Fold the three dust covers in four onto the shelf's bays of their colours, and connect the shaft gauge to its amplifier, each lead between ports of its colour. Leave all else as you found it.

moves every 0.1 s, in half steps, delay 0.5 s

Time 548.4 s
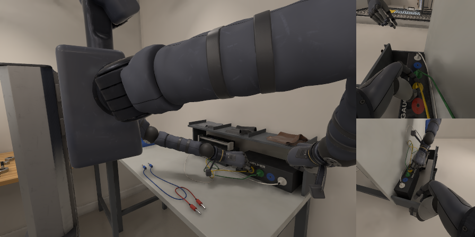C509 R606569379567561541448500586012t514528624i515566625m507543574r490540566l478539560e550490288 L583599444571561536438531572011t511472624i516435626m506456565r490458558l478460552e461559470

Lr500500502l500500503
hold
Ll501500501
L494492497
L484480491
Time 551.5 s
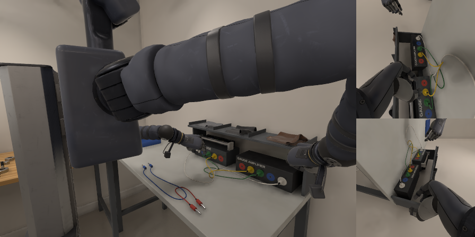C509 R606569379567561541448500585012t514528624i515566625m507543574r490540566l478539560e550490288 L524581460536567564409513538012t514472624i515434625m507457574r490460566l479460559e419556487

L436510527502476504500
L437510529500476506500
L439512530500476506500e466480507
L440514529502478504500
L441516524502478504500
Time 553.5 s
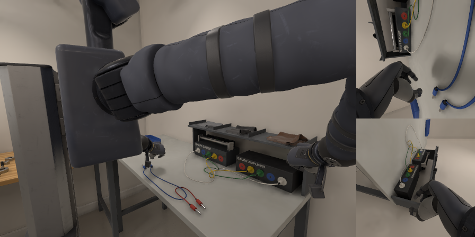C509 R606569379567561541448500586012t514528624i515566625m507543574r490540566l478539560e551490288 L465596481468565569409500458012t514472624i515434625m507457574r490460566l479460559e392554482

L500502500
hold
hold
hold
L497506503
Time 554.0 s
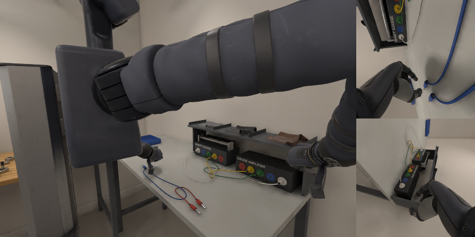C509 R605569379567561541448500586012t514528624i515566625m507543574r490540566l478539560e550490288 L460602482456562565417500445012t514472624i515434625m507457574r490460566l479460559e394558479

L497512506
L497514506
L499516504
L497518503
L499520501
L499518501
L497514503
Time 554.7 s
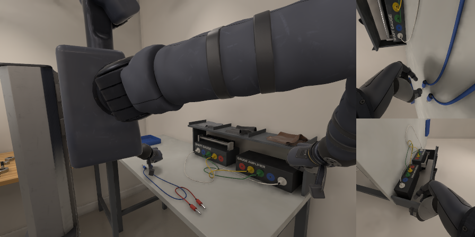C509 R606569379567561541448500586012t514528624i515566625m507543574r490540566l478539560e550490288 L460604482456562565417500444012t514472624i515434625m507457574r490460566l479460559e393558479

hold
hold
hold
Lt501495500i501505500
hold
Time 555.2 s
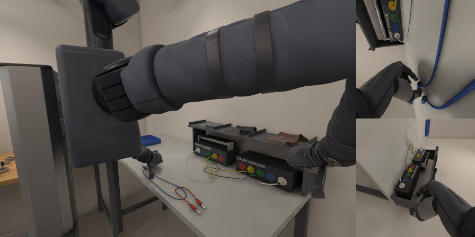C509 R606569379567561541448500586012t514528624i515566625m507543574r490540566l478539560e550490288 L459608483456562565417500444012t514472624i515434625m507457574r490460566l479460559e393558478

hold
Lt500496500i500506500
Lt500496500i500506500
Lt500496500i501507500
Lt500501500i501507499
Lt502488496i503516494m500500499r500500499
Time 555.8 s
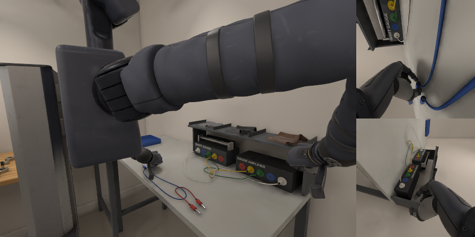C509 R606569379567561541448500586012t514528624i515566625m507543574r490540566l478539560e550490288 L459609483456562565417500444006t515468624i515437626m507456574r490460566l479460559e393558478

Lt503475490i505527488m500500497r500500497l500500498
Lt505465483i507534481
Li507533482m500500497r500500497l501500497
L499496499m500500497r500500497
L499482499i507534482m500500497l501499498
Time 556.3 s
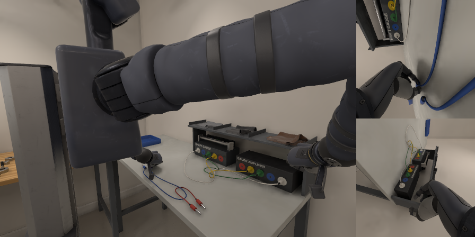C509 R606569379567561541448500586012t514528624i515566625m507543574r490540566l478539560e550490288 L459609483456562566417500444002t515466624i516442626m507456574r490460566l479460559e393558478

L500470500t504470486i506531484m500500497r500500497l500500498
L500470500500502500500t503477491i504524490m500500497l500500498
L500472500500506500500t503485495i503517494m500500497r500499497l500500498
L501476501500512497500i502517493m500500497r500499497l500499498
L504478501500516497500m500500497l500499498
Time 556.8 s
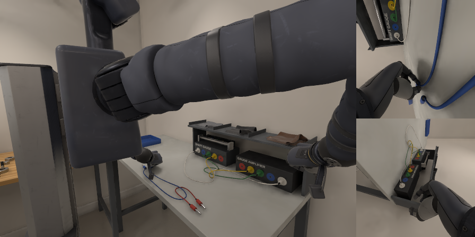C509 R606569379567561541448500586012t514528624i515566625m507543574r490540566l478539560e550490288 L459607483456562565417500444000t515464624i516442626m507456569r490460561l479460555e392558478

L510480501500518497500m500499498r500499498
L516480504500518497500
L521482504497518497500
L524484504497520497500t502483494r500498499l500499499
L526484505500520497500
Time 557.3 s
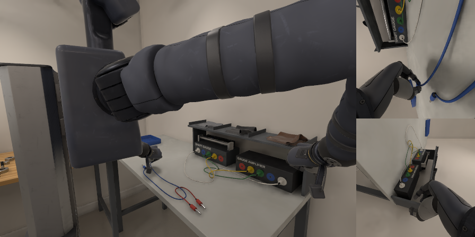C509 R606569379567561541448500586012t514528624i515566625m507543574r490540566l478539560e550490288 L460600483462562568413501451001t515465624i516442626m507456564r490459557l478459552e390554482

L528486505500520497500e502474521
L531486505498522496500
L536486506498522496500
L537488507498522496500
L537490507498522496500
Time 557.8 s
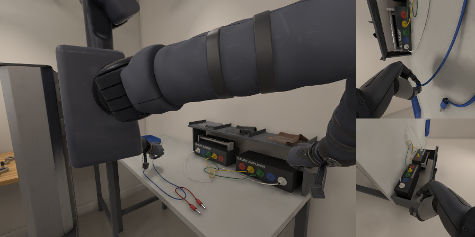C509 R606569379567561541448500586012t514528624i515566625m507543574r490540566l478539560e550490288 L466595485476564573406502467001t515465624i516442626m507455563r490457556l478458551e389548486

L536494506498522496500t503481493i503518493
L534496508498522496500t502483494i502516494
L531496508500524494500
L529498508500524494500t503479492i504519492
L529498508498524493500t502483494i503516494m500500499
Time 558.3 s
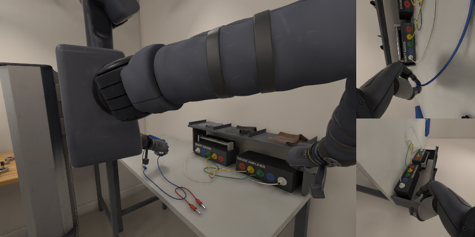C509 R606569379567561541448500586012t514528624i515566625m507543574r490540566l478539560e551490288 L476592486493565576401505487001t515465624i516442626m507455563r490457556l478458550e390542491

L531496508498522493500
L531496508498522493500
L531496508498524493500t503483494
L531496508500524492500t503481493i502518493
L531498508500522492500t503483494i502516494
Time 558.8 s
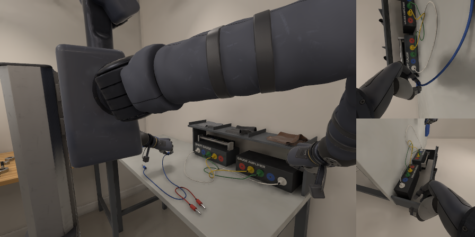C509 R606569379567561541448500586012t514528624i515566625m507543574r490540566l478539560e551490288 L485591488513565575401510508001t515465624i518442626m507455563r490457556l478458550e389536494

L531498510500522494500
L533496512500522494500
L533496512498522493500
L533498512498522493500
L530500512498522493500
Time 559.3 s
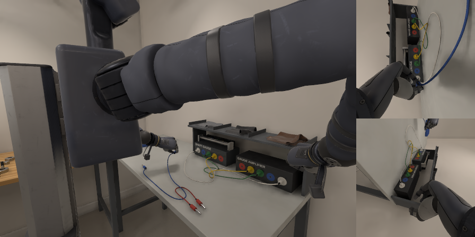C509 R606569379567561541448500586012t514528624i515566625m507543574r490540566l478539560e551490288 L494590490530564570405516526001t515465624i516442626m507455562r490457556l478458550e389532495

L531502513500522492500
L531500513501522493500
L533500515500522494500
L533498515498520496500
L533502517498520496500
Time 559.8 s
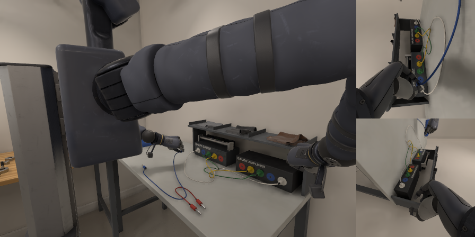C509 R606569379567561541448500586012t514528624i515566625m507543574r490540566l478539560e551490288 L504590493549562561414522547001t516465624i516442626m507455562r490457556l478458550e390531496

L536504520498520496500
L533510520497520497500
L533510520497518497500t501483494
L530514520497518497500e526554475
L526514519497518497500e530550477
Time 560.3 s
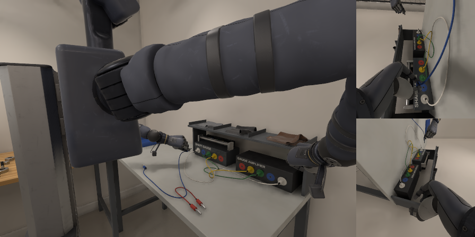C509 R606569379567561541448500586012t514528624i515566625m507543574r490540566l478539560e551490288 L514590496563559550426526562001t516465624i516442626m507455562r490457556l478458550e393536495

L522516518497514497500e531538482
L520514516499508499500e529526489
L516520512500504500500
L513526507500502500500
L507524501
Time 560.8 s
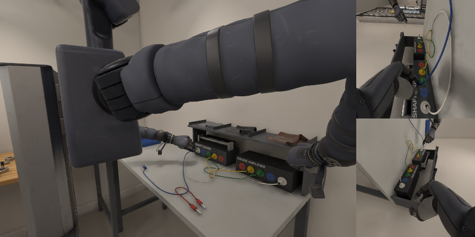C509 R606569379567562541448500586012t514528624i515566625m507543574r490540566l478539560e550490288 L522593501572559536439530573001t516465624i516442626m507455562r490457556l478458550e399550489

hold
L500502500
hold
hold
L500500503500502500500
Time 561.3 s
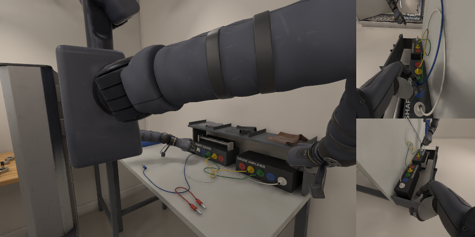C509 R606569379567562541448500586012t514528624i515566625m507543574r490540566l478539560e550490288 L527599504574558533443531576001t516465624i516442626m507455562r490457556l478458550e405556486

L503502506501504499500
L504504507501506499500
L504502507501506499500
L504502507
L506502505
hold
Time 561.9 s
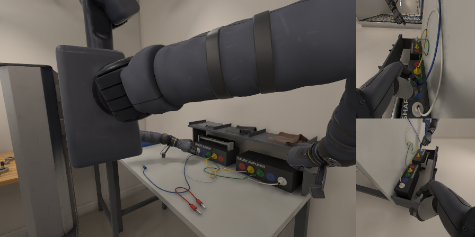C509 R606569379567561541448500586012t514528624i515566625m507543574r490540566l478539560e550490288 L527600504575558532444531577001t516465624i516442626m507455562r490457556l478458550e406556485

hold
hold
L500498500
L501498501
hold
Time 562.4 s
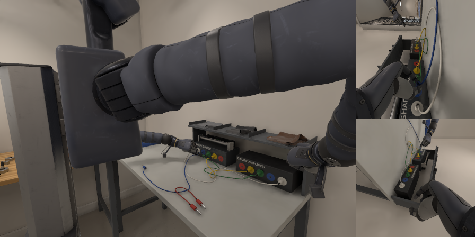C509 R606569379567561541448500586012t514528624i515566625m507543574r490540566l478539560e550490288 L528600506576557530446531578001t516465624i516442626m507455562r490457556l478458550e409557485

L504500501
L506500503
L504500504
L503500506
L504500504
L506500505
L506500505
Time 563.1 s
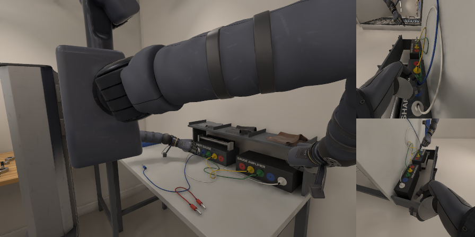C509 R606569379567561541448500586012t514528624i515566625m507543574r490540566l478539560e550490288 L529600506576557530446531578001t516465624i516442626m507455562r490457556l478458550e410557485

hold
hold
hold
L500500503
L503500506
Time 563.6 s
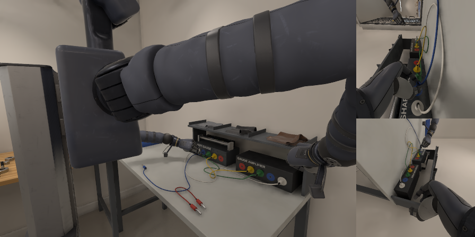C509 R605569379567561541448500586012t514528624i515566625m507543574r490540566l478539560e550490288 L530600507576557530446531578001t516465624i516442626m507455562r490457556l478458550e411557486

L506500505
L506500505t500481493i503518493
L507500507t501478491i504521491
L509500508t502475489i505525489
L510500510t502472488i505528487
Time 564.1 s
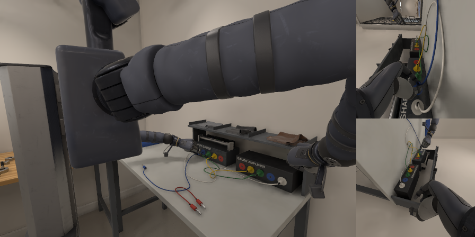C509 R605569379567561541448500586012t514528624i515566625m507543574r490540566l478539560e550490288 L531600508576557530446531578001t516465624i516442626m507455562r490457556l478458550e412557486

L512500511t503469485i506531484
L512500511t503467483i507534482
L512502511
L512502511
L515500514t503468484
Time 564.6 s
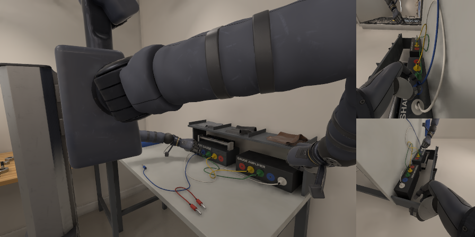C509 R605569379567561541448500586012t514528624i515566625m507543574r490540566l478539560e550490288 L532600509576558530446531578000t515464624i516442626m507455562r490457556l478458550e414558486

L516500515
L517502516
L516502512
L514500511
L516500512
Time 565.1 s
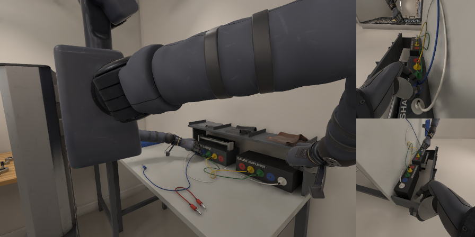C509 R605569379568561541448500585012t514528624i515566625m507543574r490540566l478539560e550490288 L533600510576558530446531579000t516463623i516442626m507455562r490457556l478458550e416558486

L516502512
hold
hold
hold
L510502510
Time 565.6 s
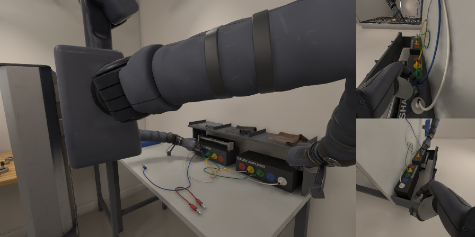C509 R605569379568561541448500586012t514528624i515566625m507543574r490540566l478539560e550490288 L535600511576558530446531579000t516463623i516442626m507455562r490457556l478458550e418557486

L507500507
L504502504
L501502501
L500502500
R500500503 L497502500
hold
Lt503471486i506532483
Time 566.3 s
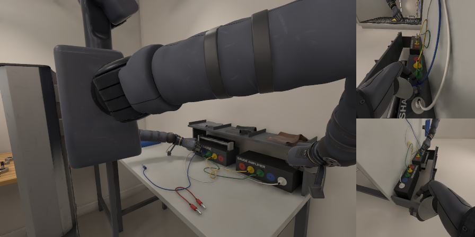C509 R605569379567561541448500586012t514528624i515566625m507543574r490540566l478539560e550490288 L535600511576558530446530579000t516463623i516442626m507455562r490457556l478458550e418557486

Lt502479491i505525489
Lt501486495i503518493
hold
Lt502482493i504521491
Lt502484495i503518494
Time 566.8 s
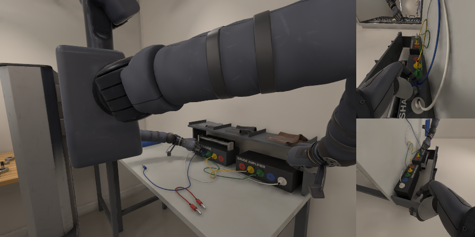C509 R605569379567561541448500586012t514528624i515566625m507543574r490540566l478539560e550490288 L535600511576557530446531578000t515463623i516442626m507455562r490457556l478458550e417558486

Lt500495498i500506498
R500500500 Lt500501500i499499500
Lt500502500i500498500
Lt501504500i500498499
L501500499t500505500i499497499
Lt500505500i499495499m500501505r500502504l501502504
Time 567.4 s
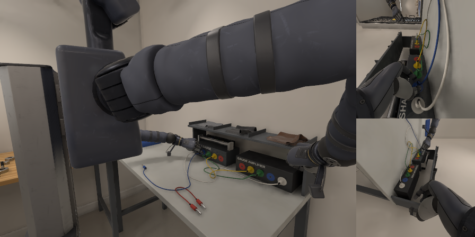C509 R605569379567561541448500586012t514528624i515566625m507543574r490540566l478539560e550490288 L535600511576557530446531578001t515464624i516441626m507455562r490457556l478458550e417558486

Lm500501504l501503504
Lt501502501i500499500m500501507r500502507l500501504
Lr500500504l500500502
Lr500500502l500500502
Lm499500502r500500502
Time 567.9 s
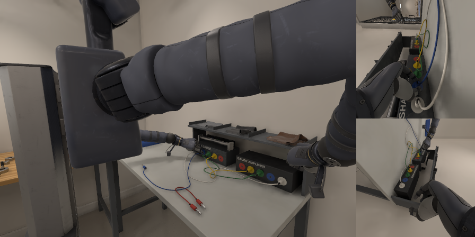C509 R605569379567561541448500586012t514528624i515566625m507543574r490540566l478539560e551490289 L535600511576558530446530578008t514469624i515437626m507455562r490457556l478458551e417558486

Lm499500502l500500502
R500500497 L497498500m500500502r500500502
L487484496m500500502r500500502l500500502
L477470492m500500502
L471462489m500500502l501500501
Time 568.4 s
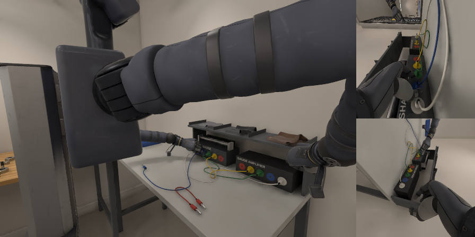C509 R605569379567561541448500586012t514528624i515566625m507543574r490540566l478539560e551490289 L535600511576557530446530578011t515472625i515434626m506457571r490459563l478460556e417558486

R499498501 L470464488m500499502l501500501
L467474485501492501500
L464482483502484504500
L461484480502480507500
L460482478503480508500
L465486478502482507500
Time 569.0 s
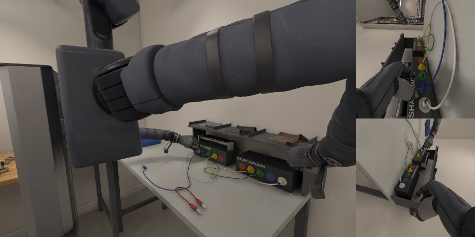C509 R605569379567561541448500586012t514528624i515566625m507543574r490540566l478539560e550490288 L529593509576558530446530578011t515472625i515434626m506457574r490459566l479460559e408553489

L473486480502484504500
L474488481502484504500
L461490483503480506500
R500500500 L447494480503476508500
L441500475502474510500
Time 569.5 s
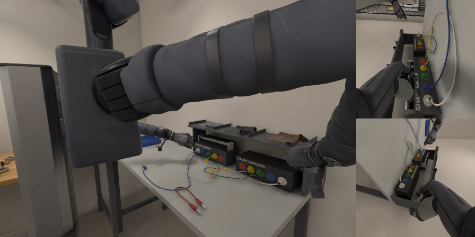C509 R605569379567561541448500586012t514528624i515566625m507543574r490540566l478539560e550490288 L519589504566561544432525568011t515472625i515434626m506456575r490459566l479460559e396538495

L444502475503472511500
L446500476503472511500
L446498476502472510500
R501500499 L444502475500472508500
L443504473499470507500
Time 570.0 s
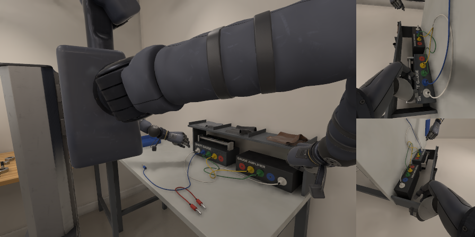C509 R606569379567561541448500586012t514528624i515566625m507543574r490540566l478539560e550490288 L507586499553563557418520554011t515472625i515434626m506456575r490459566l479460559e395520502

L441504478499470507500
L440506482499470507500
L440508482500470506500
L441508480500470506500
L444510480500470506500
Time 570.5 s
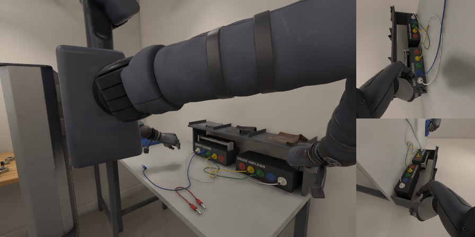C509 R606569379567562541448500585012t514528624i515566625m507543574r490540566l478539560e550490288 L493586494533566568406512533011t515472625i515434626m506456575r490459566l479460559e391518501

L447512480499470507500
L450512480499470507500
L453510480499472507500
L458512480500472506500
L464514480502472507500
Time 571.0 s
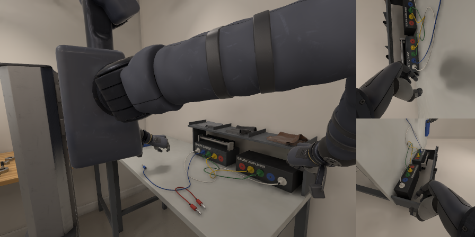C509 R606569379567561541448500586012t514528624i515566625m507543574r490540566l478539560e550490288 L474589488507568573400507503011t515472625i515434626m506456575r490459566l479460559e390521500

L470518480502474507500
L474520484504474504500
L478522485506476503500
L481524485506476503500
L481526488506478503500
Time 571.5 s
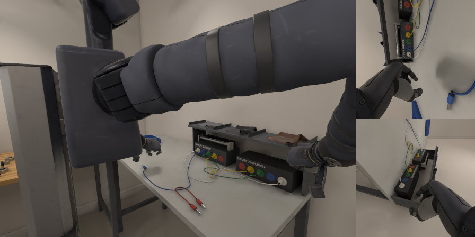C509 R605569379567561541448500586012t514528624i515566625m507543574r490540566l478539560e550490288 L461592483484568571403501477011t515472625i515434626m506456575r490459566l479460559e393530498

L483528489506478503500
L488528486506482503500e503548467
L491524486506482503500e477556448
L490516493503486503500e469542454
Le482516478
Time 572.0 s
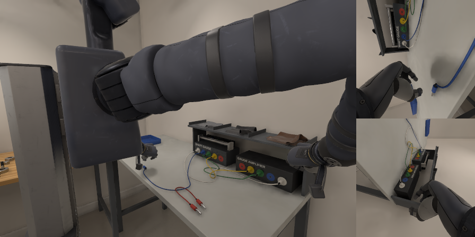C509 R606569379567561541448500586012t514528624i515566625m507543574r490540566l478539560e550490288 L454598479467565569410500456011t515472625i515434626m506456575r490459566l479460559e398543493

hold
L501500501
hold
hold
L499506501
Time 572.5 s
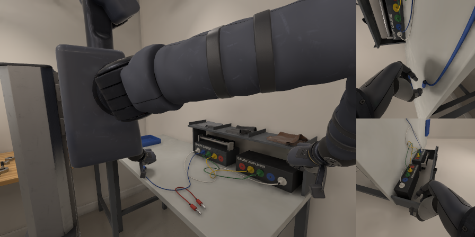C509 R605569379567561541448500586012t514528624i515566625m507543574r490540566l478539560e550490288 L451603476456562565417500444011t515472625i515434626m506456575r490459566l479460559e395553484

L499516501e491506492
L499520504e487508488
L500520506e488508489
L500520506
L500518503
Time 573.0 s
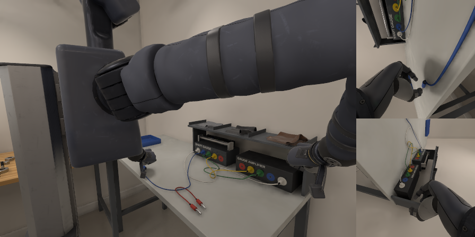C509 R606569379567561541448500586012t514528624i515566625m507543574r490540566l478539560e551490288 L451603476456562565417500444011t515472625i515434626m506456575r490459566l479460559e395553484

L499510501
hold
hold
hold
Lt501494500i501506500
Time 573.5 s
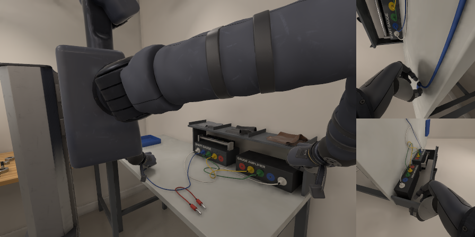C509 R605569379567561541448500586012t514528624i515566625m507543574r490540566l478539560e550490288 L451609478456562566417500444011t515472625i515434626m506456575r490459566l479460559e393555482

hold
Lt501494500i501506500
Lt501494500i501508500
Lt501494499i501508499
Lt500494500i501510499
R500500503 Lt501492497i502513496m500500499
Lt503480492i505525490m500500497r500500498l500500498
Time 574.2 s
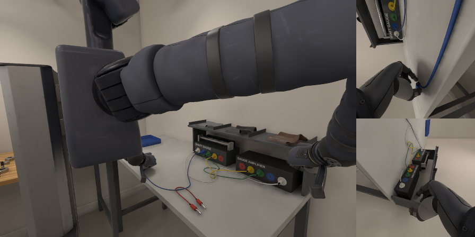C509 R606569379567561541448500586012t514528624i515566625m507543574r490540566l478539560e550490288 L451609478456561566417500444006t514467625i515436626m506456575r490459566l479460559e392555482

Lt505468484i508536481r500500497
Lt505466482i508537479m500500497l501500497
R499500499 Lt505466483i508538480m500500497r500500497
L500496500t504470485i507535482m500500497r500500497l501500498
L500484503t504472487i507533484m500500497l500500498
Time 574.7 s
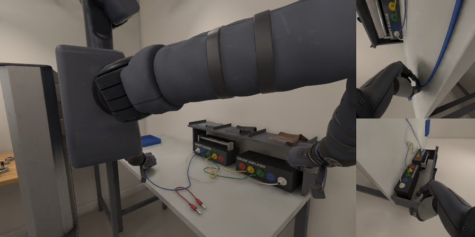C509 R606569379567561541448500586012t514528624i515566625m507543574r490540566l478539560e551490289 L451609478457561566417501445001t514464625i515439627m506456574r490459566l479460559e392555482

L503472506t503476489i505529487m500500497r500500497l500500498
L504470507500502500500t502484494i504521492m500500497l500500498
L507474504500506500500t501489496i502516494m500500497r499499497l500499498
L510480501499512499500i501516495m500500497l500499498
L516482498499516499500t502488496i501515495m500500497r500499498
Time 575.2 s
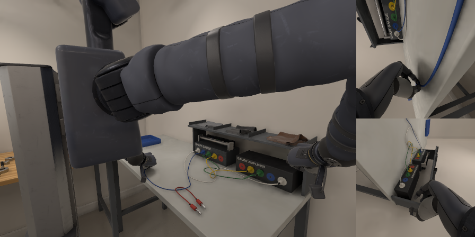C509 R606569379567561541448500586012t514528624i515566625m507543574r490540566l478539560e550490288 L451608478456562566417500445000t515462624i516440627m506456569r491459561l479460555e392554482

L520482497500516497500m500499498r500499498l500499499
L524480495498516496500
L525480494498516496500
L528480494499518499500i502514495r500499499
L532480489499518499500
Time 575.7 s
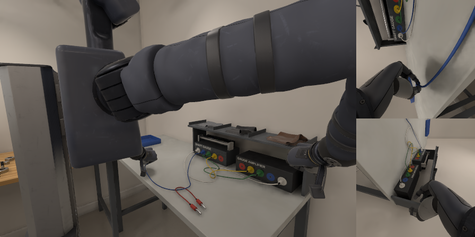C509 R606569379567561541448500586012t514528624i515566625m507543574r490540566l478539560e550490288 L454601479461562568413500450001t514464624i515441627m507456564r490459557l479459552e392551485

L535480486498518496500
L538482483498518496500
L542484482499520499500
L545484479499520499500
L545486479498520496500e524506504
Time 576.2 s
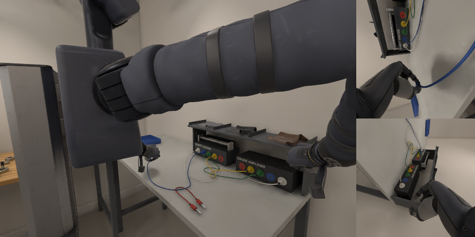C509 R606569379567561541448500586012t514528624i515566625m507543574r490540566l478539560e550490288 L461596477473564572407502464001t514464624i516441626m507455563r490458556l478458551e393549487

L545488479498520496500e523504505
L545490479497520497500e521504504
L542490479497520497500
L542492479498520496500
L543494480498520496500
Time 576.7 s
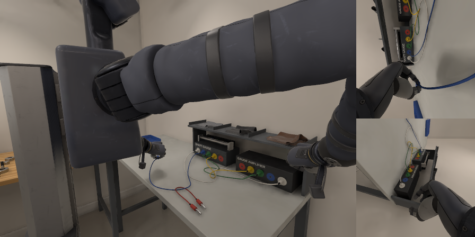C509 R606569379567561541448500586012t514528624i515566625m507543574r490540566l478539560e550490288 L471592473486565575402503479001t514464624i516441626m507455563r490457556l478458551e396550487

L542494482498516496500
L541496483500514497500
L539496482500514497500
L540496480501514496500
L540496478500512494500
